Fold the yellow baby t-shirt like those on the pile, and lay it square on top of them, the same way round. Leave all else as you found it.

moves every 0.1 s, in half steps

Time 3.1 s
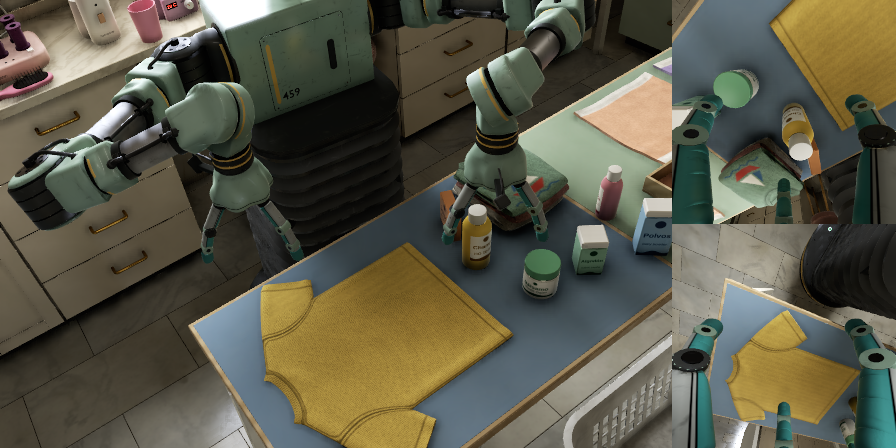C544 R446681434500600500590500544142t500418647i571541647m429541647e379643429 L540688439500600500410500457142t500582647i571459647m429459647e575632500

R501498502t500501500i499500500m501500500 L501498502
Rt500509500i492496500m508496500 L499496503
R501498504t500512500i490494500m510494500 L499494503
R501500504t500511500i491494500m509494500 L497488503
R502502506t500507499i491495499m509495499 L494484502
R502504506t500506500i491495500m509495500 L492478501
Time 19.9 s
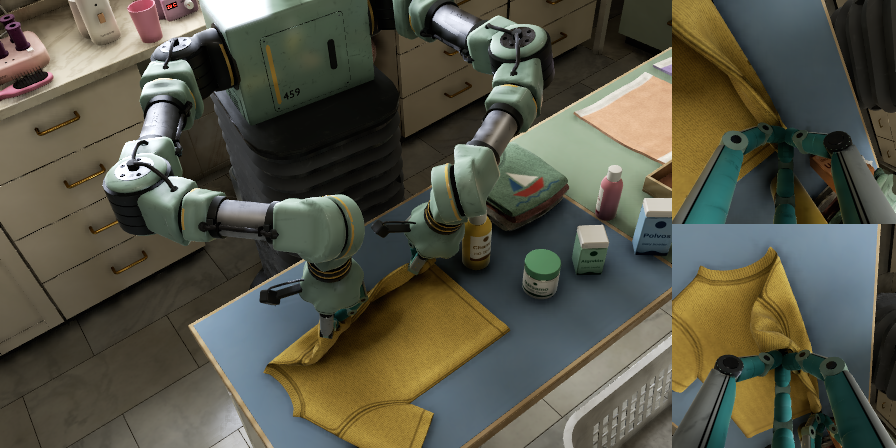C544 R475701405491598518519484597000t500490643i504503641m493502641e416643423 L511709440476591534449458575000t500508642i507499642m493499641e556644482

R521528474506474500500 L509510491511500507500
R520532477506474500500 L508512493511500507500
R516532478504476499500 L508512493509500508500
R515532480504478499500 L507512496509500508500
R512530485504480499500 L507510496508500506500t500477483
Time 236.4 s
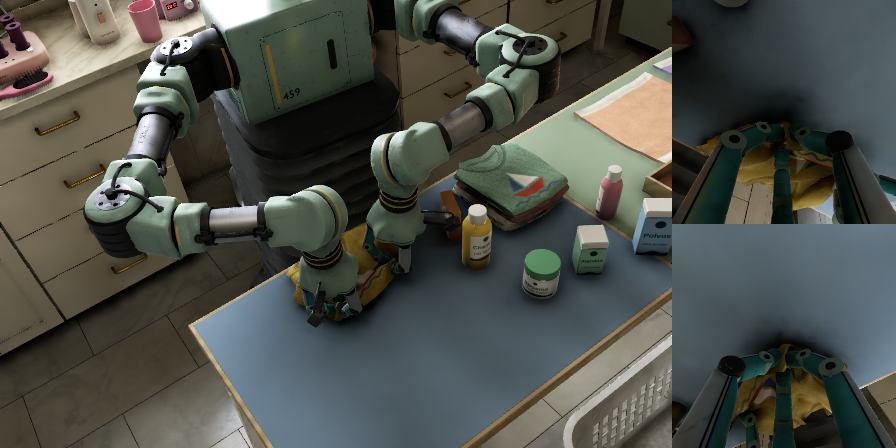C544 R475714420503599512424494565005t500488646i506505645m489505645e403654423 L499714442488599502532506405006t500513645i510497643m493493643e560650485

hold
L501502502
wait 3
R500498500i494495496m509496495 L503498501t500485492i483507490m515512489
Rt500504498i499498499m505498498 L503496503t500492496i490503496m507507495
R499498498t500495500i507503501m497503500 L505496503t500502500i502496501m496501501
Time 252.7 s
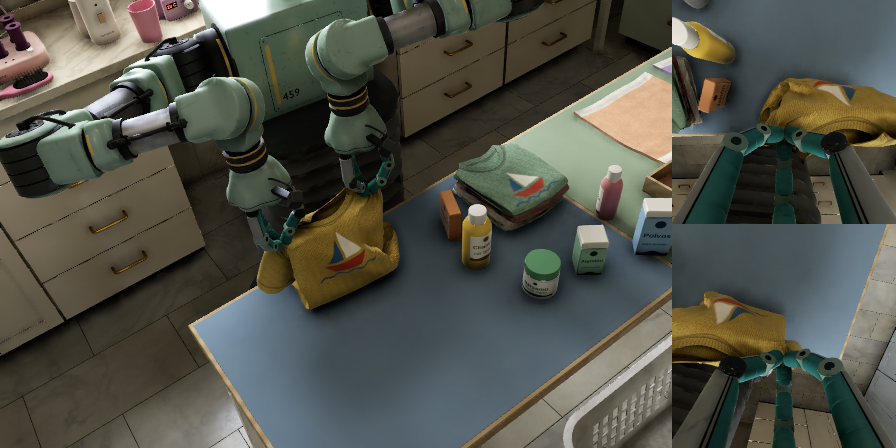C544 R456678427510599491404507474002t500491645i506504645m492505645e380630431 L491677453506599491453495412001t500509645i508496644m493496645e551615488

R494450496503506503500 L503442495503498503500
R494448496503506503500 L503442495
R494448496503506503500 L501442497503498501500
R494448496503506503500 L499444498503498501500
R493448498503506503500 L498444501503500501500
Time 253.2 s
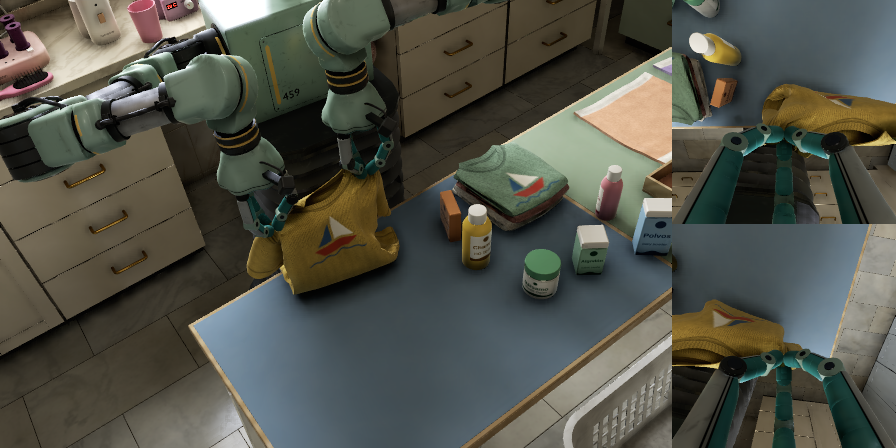C544 R454668426508599493403506478002t500491645i506504645m492505645e381624432 L491666451505600492455495411001t500509645i508496644m493496645e549608490

R492448501503508503500 L497446503503500503500
R488446502501508504500 L495444504503500503500
R487446504501506504500 L492446507
R484444508503506503500 L486444509503498501500
R482446510503506503500 L483444512503498501500
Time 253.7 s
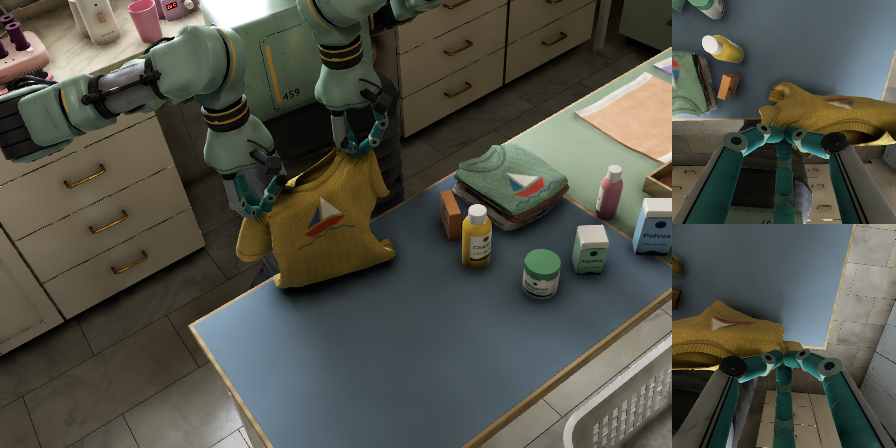C544 R452658426505600495402505483002t500491645i506504645m492505645e381617434 L489655452503600495455497411001t500509645i508496644m493496645e546602493

R479446513503506503500 L482446515504498501500
R479448513503506503500 L480448515
R478450516503506503500 L480450517505500503500
R479454518503506503500 L479454518
R477456520503506503500 L479456520503500503500
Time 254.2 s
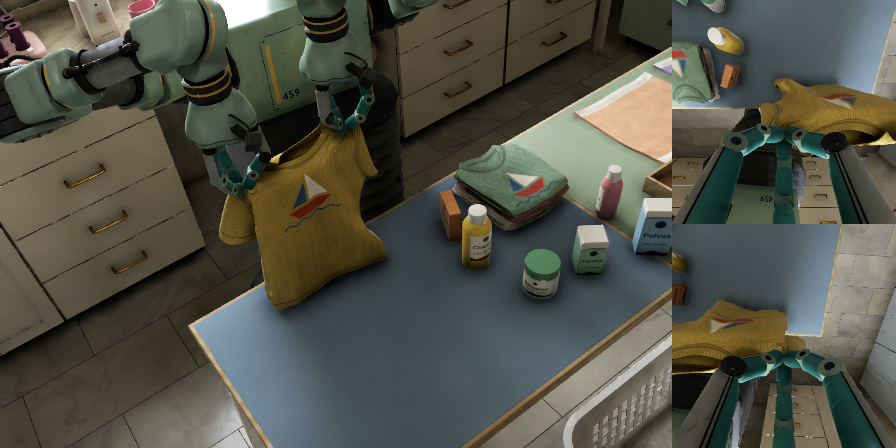C544 R447648429504600497401503487002t500491645i506504645m492505645e379612438 L484645454502600497455498411001t500509645i508496644m493496645e542596495

R478460522504506505500 L478460522
R476464523504506505500 L479462526503498501500
R477468525501506504500 L477466527503498501500
R477472527501506504500 L478472528
R479476526 L479476526503498501500
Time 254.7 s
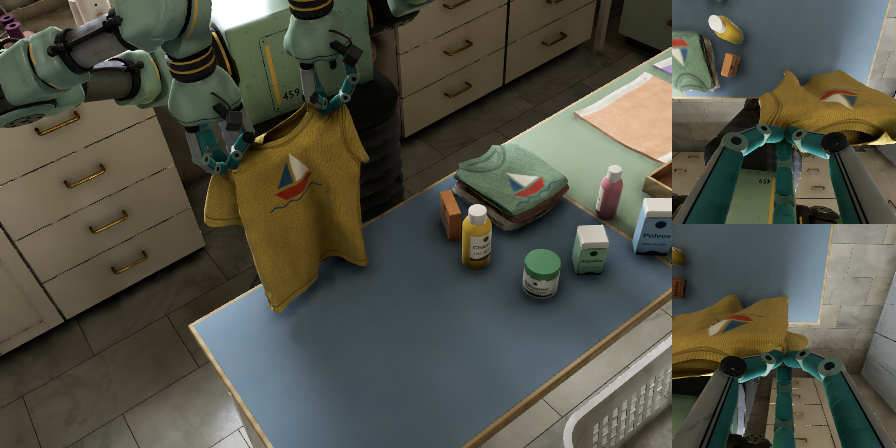C544 R442642433501600499400501491002t500491645i506504645m492505645e377607441 L480639458501600499456499410001t500509645i508496644m493496645e538592496

R480480523501504502500 L483480525
R485484520 L487484519
R491488516501502502500 L492490515501500502500
hold
R498496507
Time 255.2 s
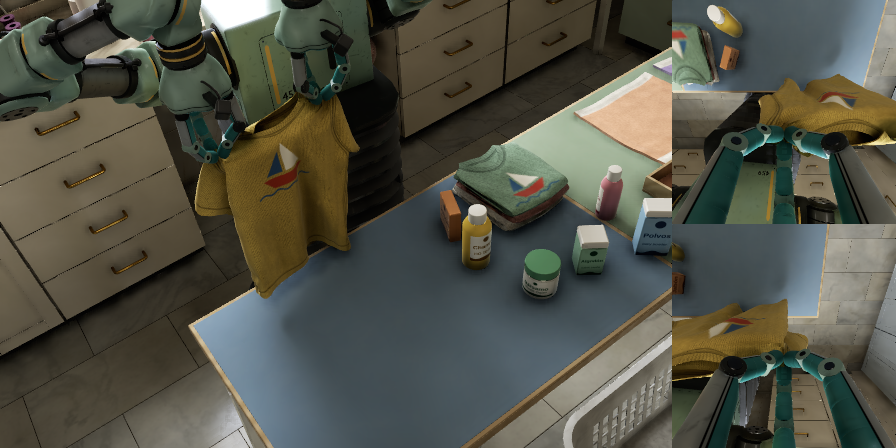C544 R440639436500600499400500493002t500491645i506504645m492505645e375606443 L477636461500600499456499410001t500509645i508496644m493496645e536591497

L502498506
hold
R501498504500500500500
hold
hold
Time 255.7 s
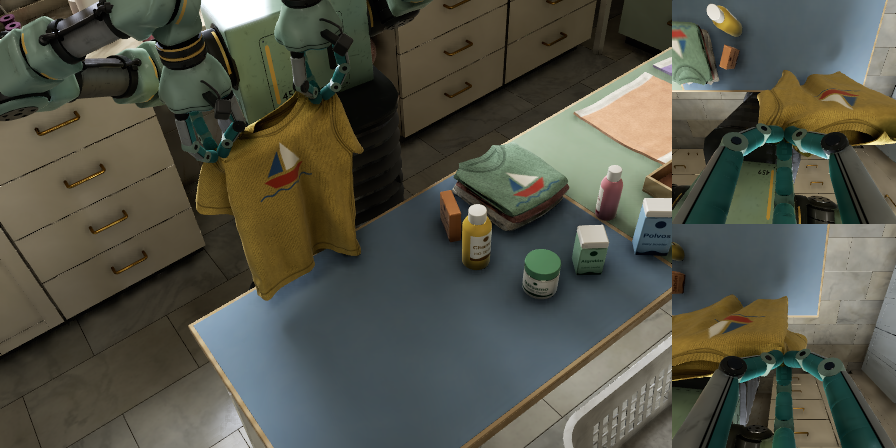C544 R440639436500600500400500493002t500491645i506504645m492505645e375606443 L477636461500600500456499410001t500509645i508496644m493496645e536591497

hold
hold
hold
hold
hold
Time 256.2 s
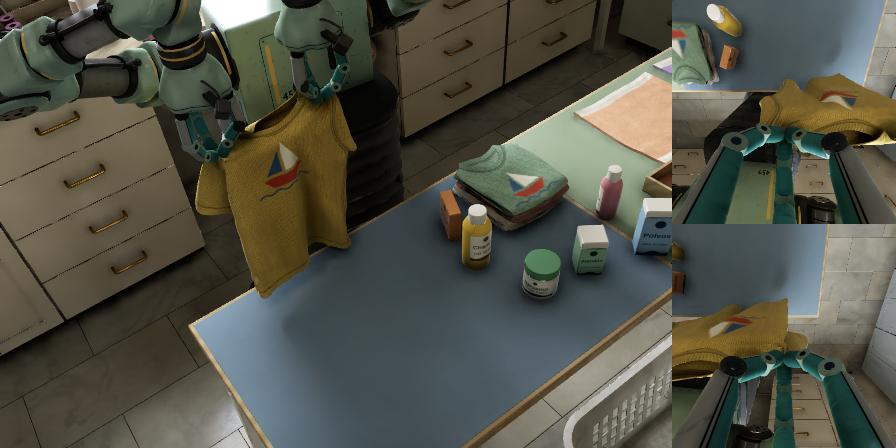C544 R440639436500600500400500493002t500491645i506504645m492505645e375606443 L477636461500600500456499410001t500509645i508496644m493496645e536591497

hold
hold
hold
hold
hold
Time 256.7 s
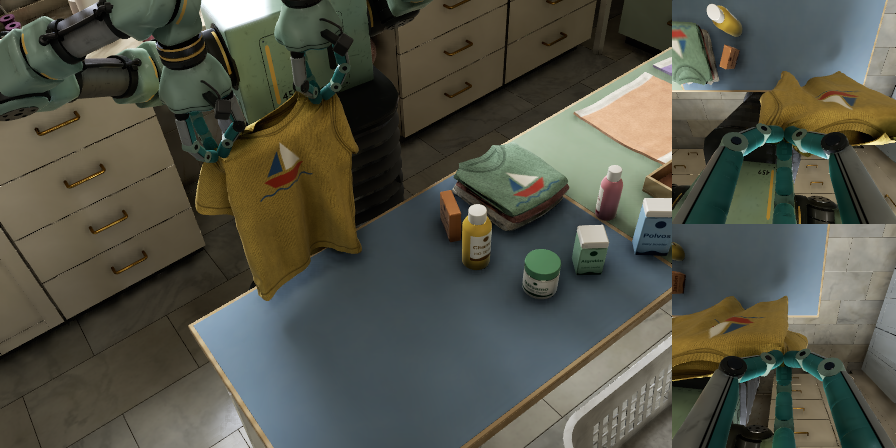C544 R440639436500600500400500493002t500491645i506504645m492505645e375606443 L477636461500600500456499410001t500509645i508496644m493496645e536591497

hold
hold
hold
hold
hold
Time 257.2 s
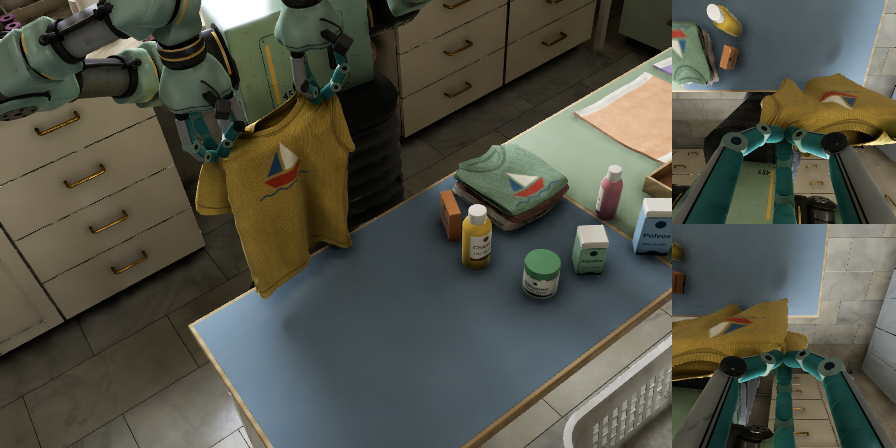C544 R440639436500600500400500493002t500491645i506504645m492505645e375606443 L477636461500600500456499410001t500509645i508496644m493496645e536591497

hold
hold
hold
hold
hold
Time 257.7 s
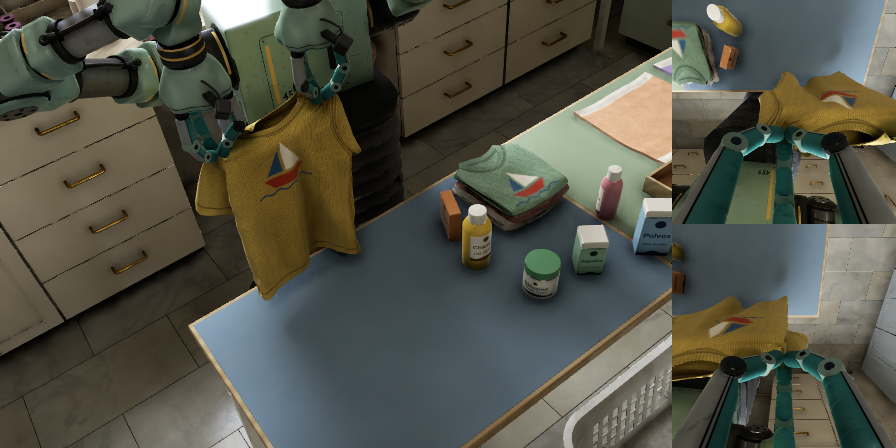C544 R440639436500600500400500493002t500491645i506504645m492505645e375606443 L477636461500600500456499410001t500509645i508496644m493496645e536591497

hold
hold
hold
hold
hold
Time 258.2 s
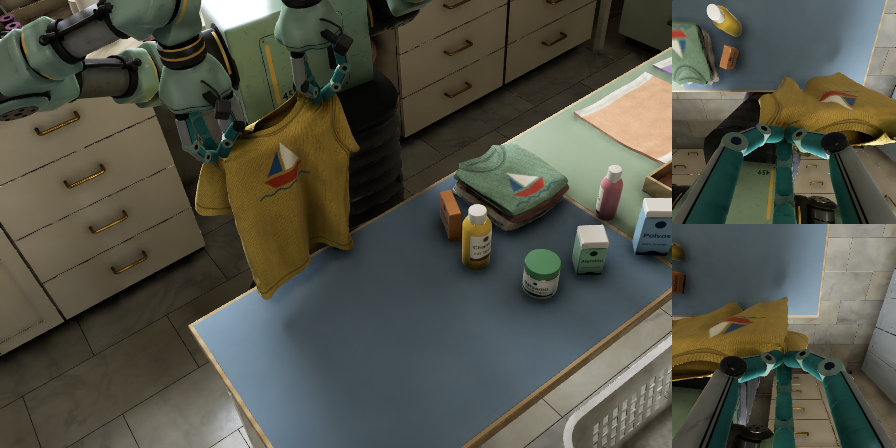C544 R440639436500600500400500493002t500491645i506504645m492505645e375606443 L477636461500600500456499410001t500509645i508496644m493496645e536591497

hold
hold
hold
hold
hold
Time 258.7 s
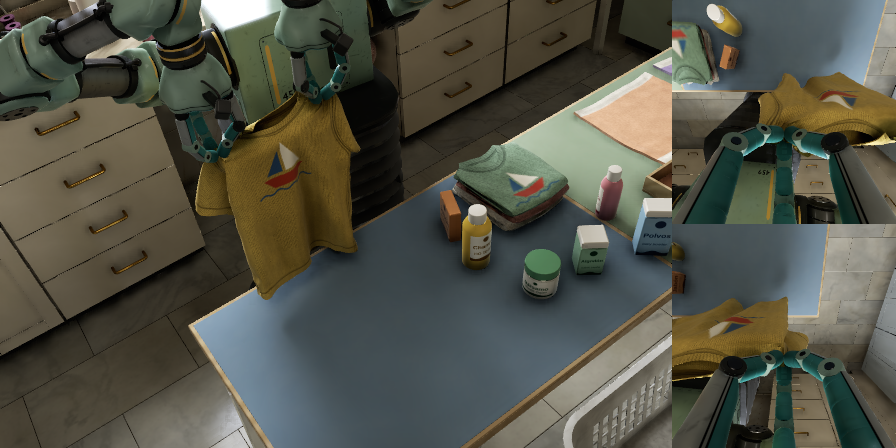C544 R440639436500600500400500493002t500491645i506504645m492505645e375606443 L477636461500600500456499410001t500509645i508496644m493496645e536591497

hold
hold
hold
hold
hold
hold
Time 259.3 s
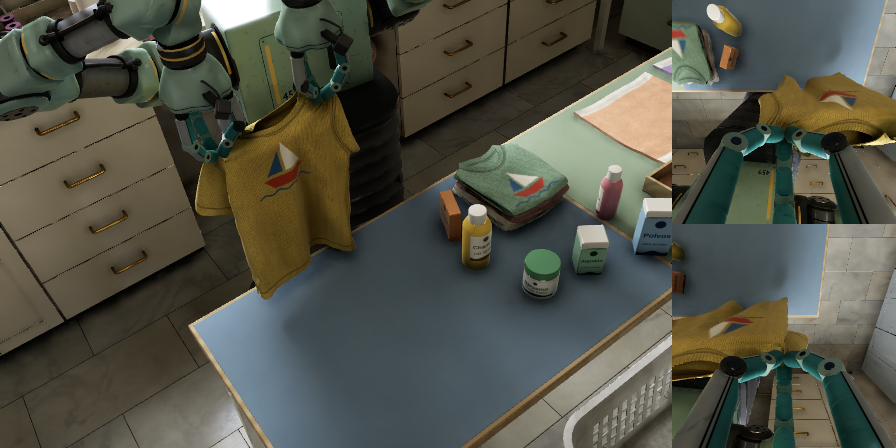C544 R440639436500600500400500493002t500491645i506504645m492505645e375606443 L477636461500600500456499410001t500509645i508496644m493496645e536591497

hold
hold
hold
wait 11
R498500507 L500498506
R495500510 L497500511
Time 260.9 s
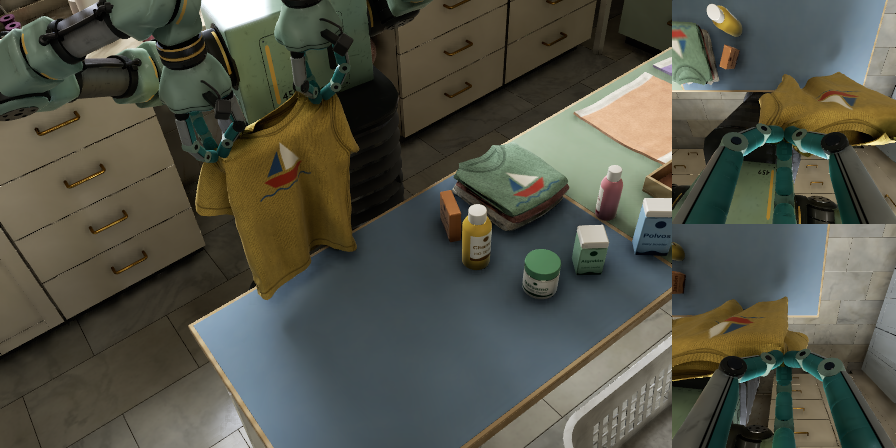C544 R440639436500600500400500493002t500491645i506504645m492505645e375606443 L477636461500600500456499410001t500509645i508496644m493496645e536591497

R489500518500500500500 L492500520
R487502523 L489502525
R484504527 L486506528
R484508527 L486508528
R489514523 L489514523499500503500
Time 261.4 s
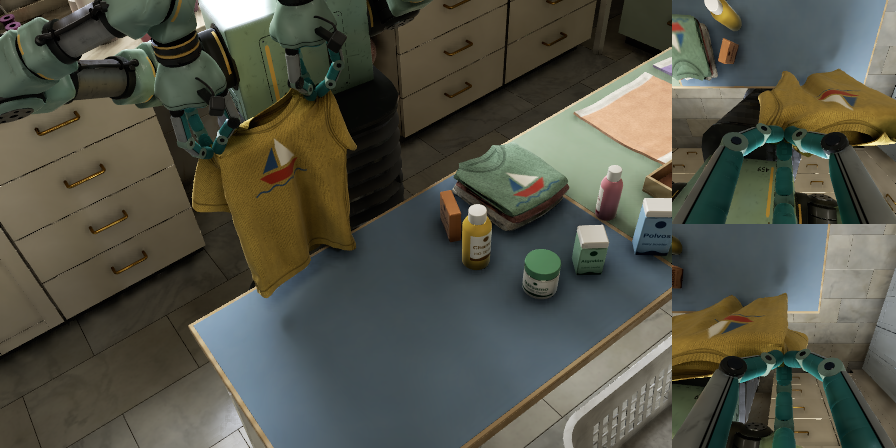C544 R437640440500600500400500493002t500491645i506504645m492505645e372607444 L474637465500600499456499410001t500509645i508496644m493496645e536591497

R493520517502500499500 L491520518
R497530509 L497532511
R501540502 L503540503
R508542491502500499500 L509542495499500503500
R513540483 L514540485
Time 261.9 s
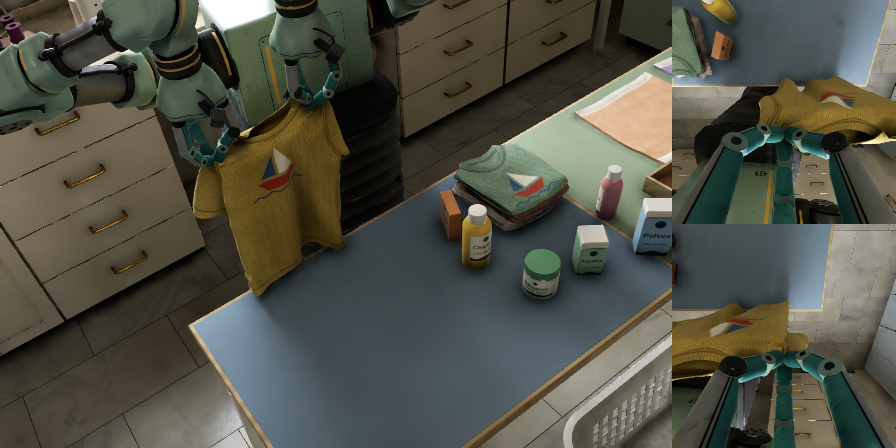C544 R436646441501600501400501493002t500491645i506504645m492505645e370611442 L473643467498600499456498410001t500509645i508496644m493496645e538594495

R520532472 L523536473
R526528464 L530532465499500503500
R532528458502500499500 L534530457
R533528455 L535530454497500503500
R533530455 L535530454
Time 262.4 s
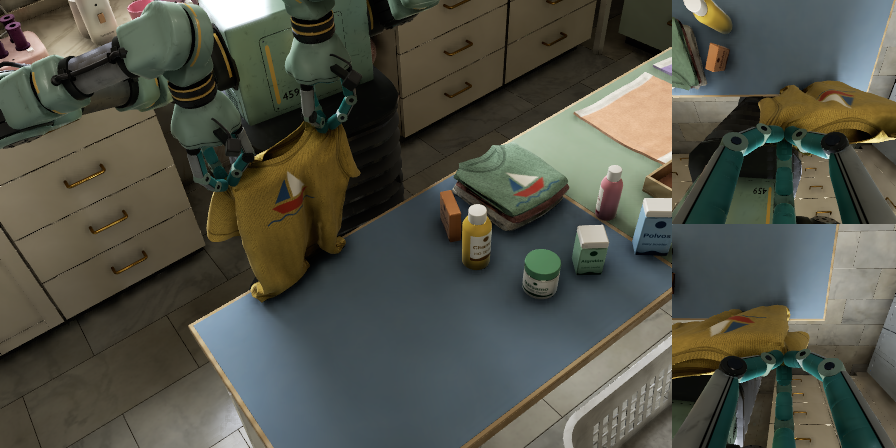C544 R441653434501600503400501493002t500491645i506505645m492505645e374615439 L478650459496600498456497410001t500509645i508496644m493496645e542600493

R530530456499500498500 L534532457
R529532461 L533534459499500503500
R527532461501500497500 L531534460
R528532463 L529534461497500503500
R527532461 L530536463
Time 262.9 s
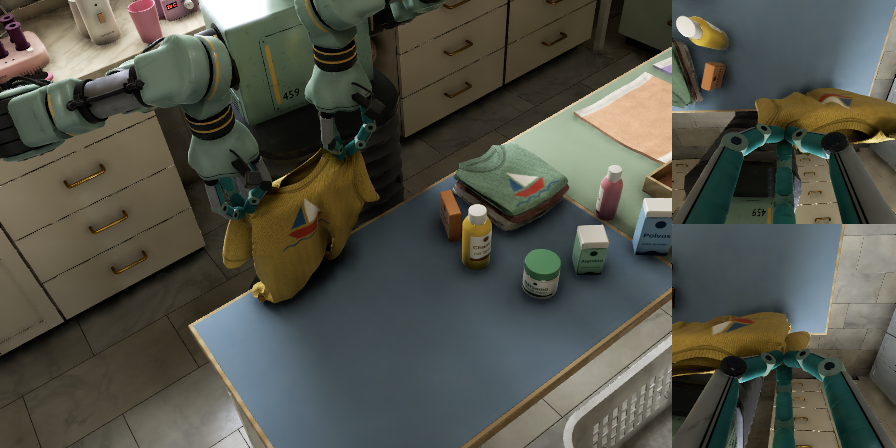C544 R447659426502600504400502493002t500491645i506505645m492505645e379618435 L484656450495600497456495410001t500509645i508496644m493496645e546605491

R528532463 L530536463
R528532463500500500500 L532536462497498503500
R526534464 L530536463
R526534464501500497500 L530536463
R526536464 L530538463496500501500
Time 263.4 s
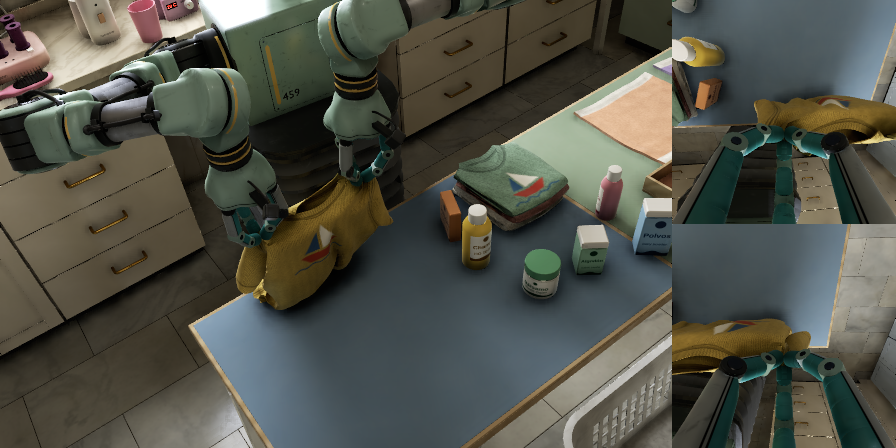C544 R452666418502600505400503493002t500491645i506505645m492505645e384621432 L490664442493600496457493410001t500509645i508496644m493496645e549611489

R526534464 L530538463
R526536464 L530538465497500503500
R527534466500500500500 L530538465
R527536466502500499500 L530538465
R527534466 L530538463497500503500
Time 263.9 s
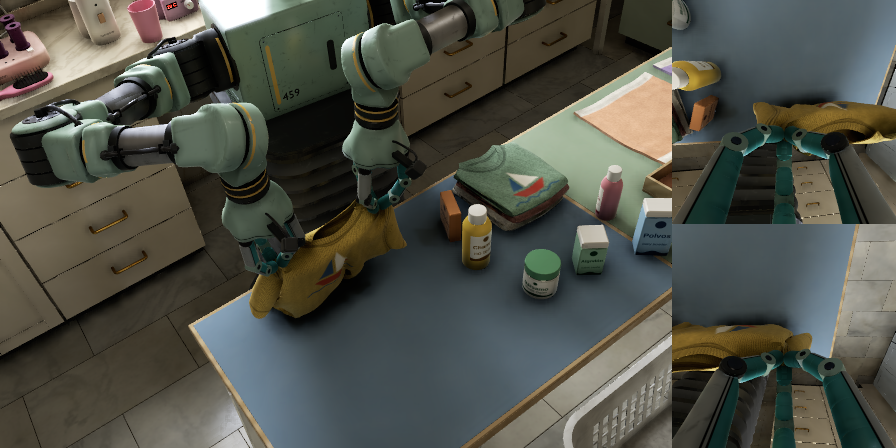C544 R457673410503600506400504493002t500491645i506505645m492505645e389625429 L495671434491599494457491410001t500509645i508496644m493496645e551616487

R526536464 L528538463
R524534465 L528540463
R524536465502500499500 L528540465
R525534466 L528540465499500503500
R525536466 L528538465497500503500
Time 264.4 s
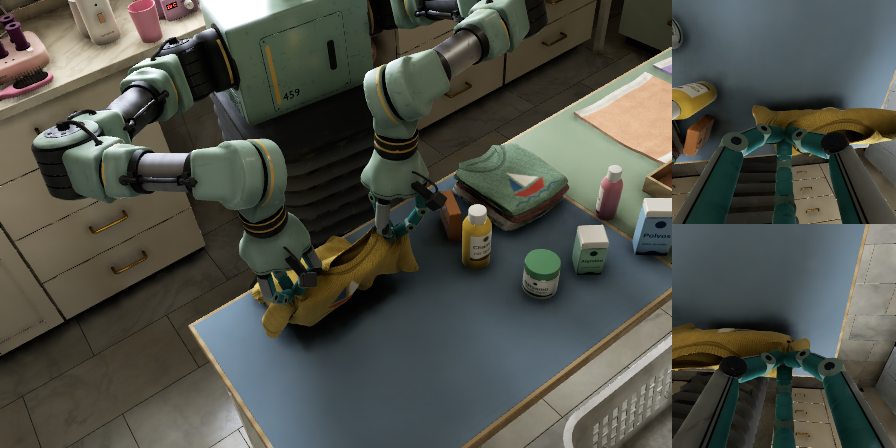C544 R462681403504600508400504493002t500491645i506505645m492505645e395629427 L500679427490599494457490410001t500509645i508496644m493496645e552622485

R525536466499500498500 L528540465
R525536466499500498500 L528540465496500501500
R525536466 L527540466496500501500
R525536466501500497500 L527538466
R523538467 L527538466497500503500
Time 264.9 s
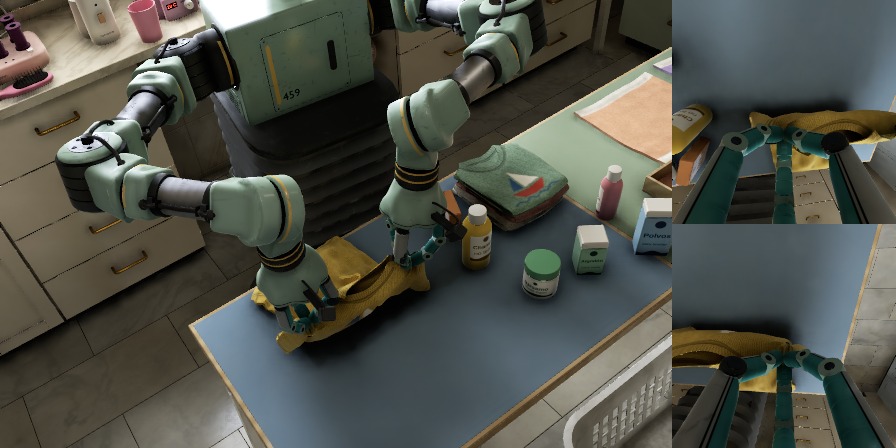C544 R467689396505600508400505493002t500491645i506505645m492505645e402634425 L506688419488599492457487411001t500509645i508496644m493496645e552629483

R523538467 L527540468
R523538467500500500500 L525540468
R525536466500500500500 L525540468499500503500
R523538467 L525538466
R523536469502500499500 L525540468497500503500
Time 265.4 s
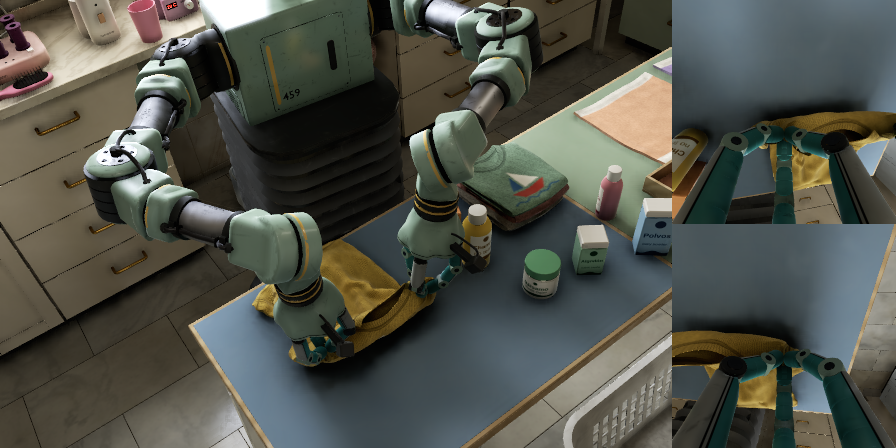C544 R472697388505599510400506493002t500491645i506505645m492505645e410638423 L511696412486599491457486411001t500509645i508496644m493496645e550636480

R521538470 L525540468
R522536472 L524540471496500501500
R522536472499500498500 L524538471
R519534475 L521538474497498503500
R518534477 L520536477
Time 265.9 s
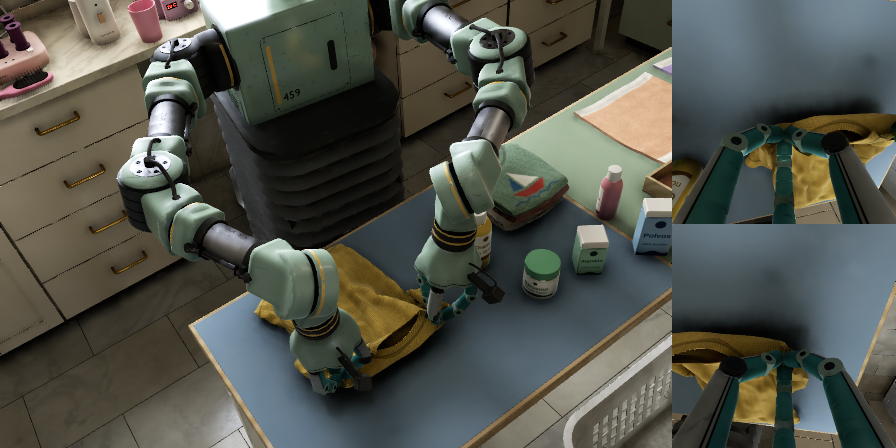C544 R476705382506599511400507493002t500491645i506505645m492505645e420644423 L515704405485598490457484411001t500509645i508496644m493496645e547642478

R515532480500500500500 L516534480
R513530483 L517532482498500501500
R512526485502500499500 L514530485498500501500
R509524489 L513528489
R508520491 L510522492498500501500
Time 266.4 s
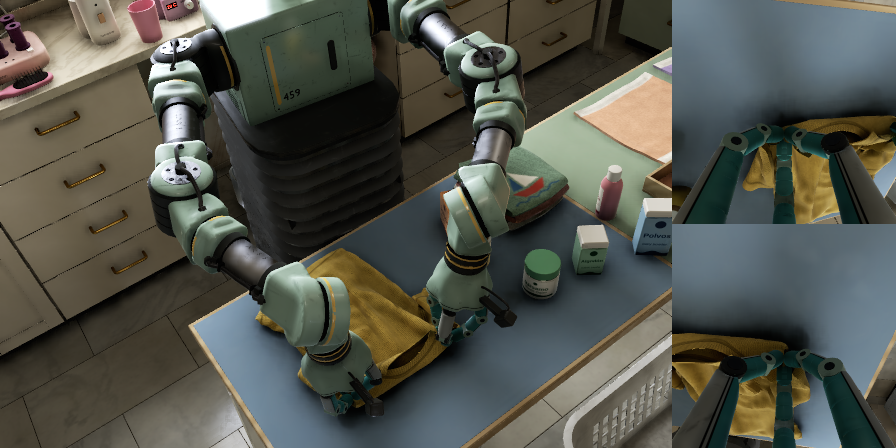C544 R479712377507599512401507493002t500491645i506505645m492505645e429648424 L518712400483598489458483411001t500509645i508496644m493496645e543648476

R504516494 L509518495
R503514497 L505514496
R502508499 L504510499
R501504502
R499500504
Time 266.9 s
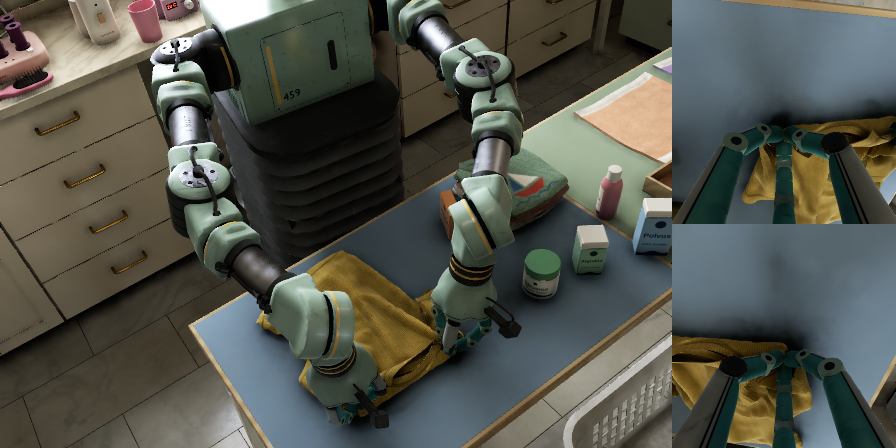C544 R480715376507599512401508493002t500491645i506505645m492505645e433650425 L519715398483598488458482411001t500509645i508496644m493496645e541650475

hold
hold
R499496504t500518489m522487483
Rt500512493i484490488m516490489 L503496503t500488492i484509489m517509488
R499494504t500499498i499498497m502498497 Lt500501498i498501498m502501497
R499494504t500494501i506503501m495502501 L503496503t500506501i505497502m494496501
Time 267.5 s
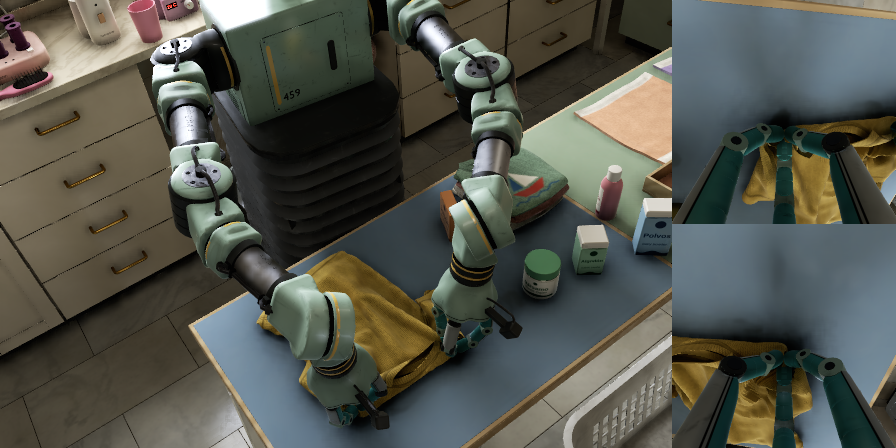C544 R481715375507599512401508493003t500490645i507504645m491505645e434651425 L520715398483598488458482411003t500510645i508496644m492497645e541650475

R499494504t500486502i514508502m488507502 L501496504t500514502i513491503m487491502
R501494504t500491502i511506502m491506502 L501494502t500510502i510493502m490493502
Rt500489501i511506501m489507501 L501494502t500511501i511493501m489493501
R501494504t500494500m494504500 Lt500505500i506497500m494497500
Rt500496500 L501494504i503498500
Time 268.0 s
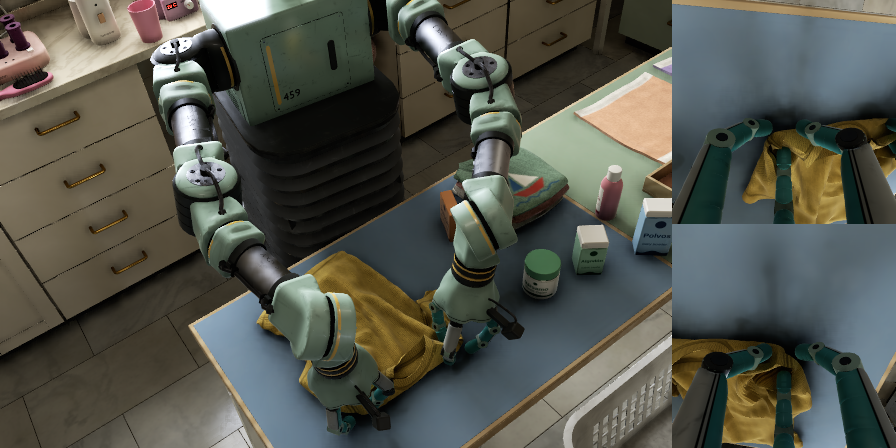C544 R481714375507599512401508493034t500475647i521512647m479512646e435650426 L520715398483598488458482411034t500525647i522488647m478487646e540650475

R499494504i501501500 L501494504
R500490506 L501490504
R500484506 L499486504
R498474507 L500478506
R498466507 L500468506
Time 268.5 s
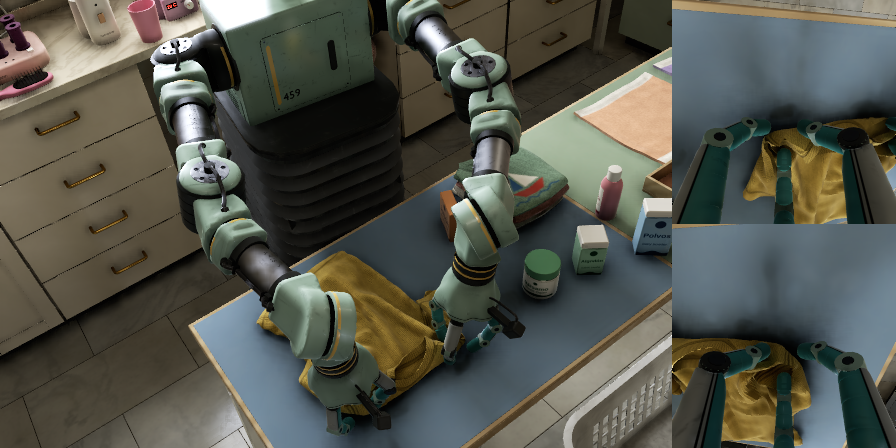C544 R481713374507599512401508493037t500474647i522513647m477513646e437650426 L520713397483598488458482411036t500526647i522487647m477487646e539649475

R496458508 L503460508
R496454508 L503456508
R496452506500502500500 L503454508
R494450506500504500500 L503454508500496500500
R490450508498510501500 L503454509502490499500
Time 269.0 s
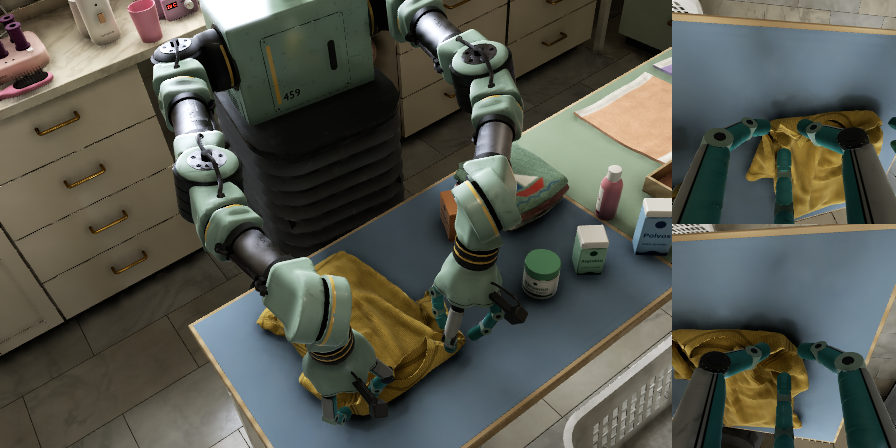C544 R481704374507599512400508494037t500474647i522513647m477513646e437645426 L520705397483598488458482411036t500526647i522487647m477487646e540644475

R487450511497516503500 L504456513505484496500
R478450516495520504500 L504454520507480496500
R470450518495522504500 L505454528506478494500
R465452522495524504500 L506454536506478494500
R461458523495524504500 L508458542506476494500
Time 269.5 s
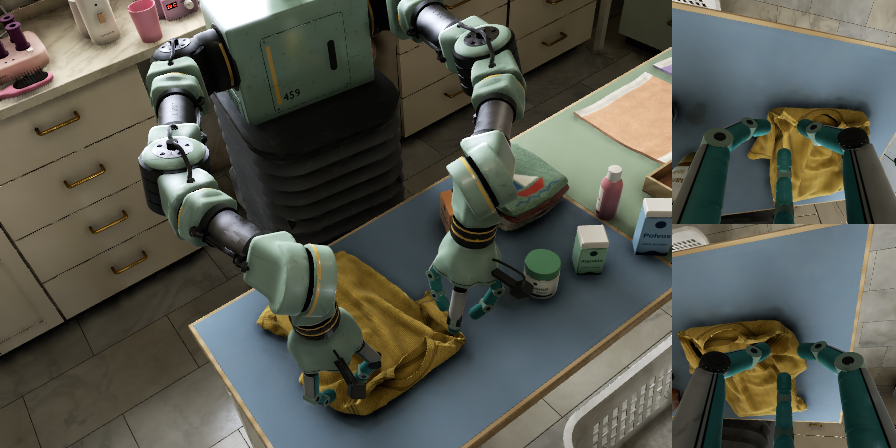C544 R477695375506599508400506507037t500474647i522513647m477513646e426638425 L522696401488599490470487406036t500526647i522487647m477487646e542638477

R460468526496524506500 L506462544508478493500
R460478526497524505500 L505470547508478493500
R462486525497524505500 L503478546508478493500e521488512
R463492527497524503500 L501486546507476496500e525494511
R463494529495522504500 L498492545507476496500
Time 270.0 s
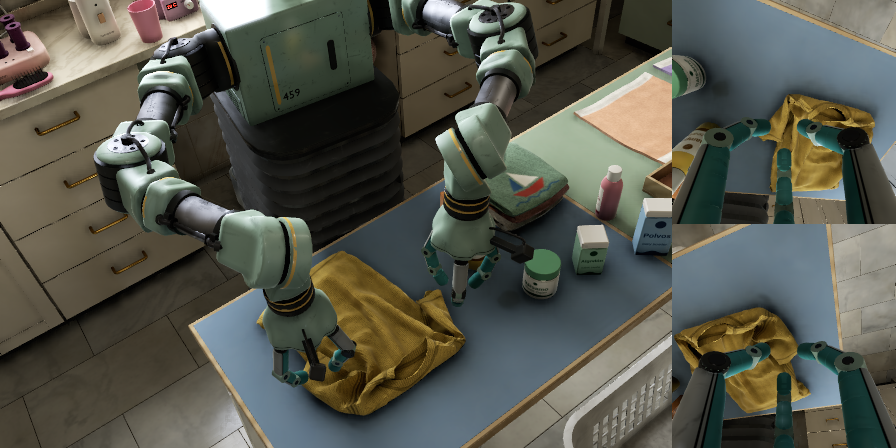C544 R469691380504600505403503523037t500474647i522513647m477513646e413634424 L522691409494600494484493401036t500526647i522487647m477487646e548632480

R463496534495522504500e451508498 L497496547507478496500
R461498534496522506500 L494496546506478494500
R461498536497522505500 L493498549506480494500
R465498535497520503500 L492498545507480496500
R468496532497518503500 L493498542507482496500
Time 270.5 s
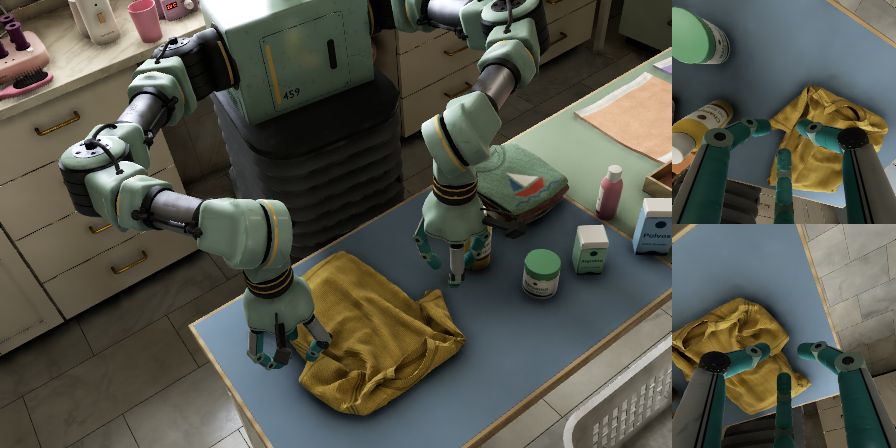C544 R461691386502600501407501538037t500474647i522513647m477513646e401635424 L521691418498600497499497400036t500526647i522487647m477487646e553630483

R477498525497514503500 L496498533505486496500
R482498521499510503500 L496498525503490497500
L497498516
hold
R499496504
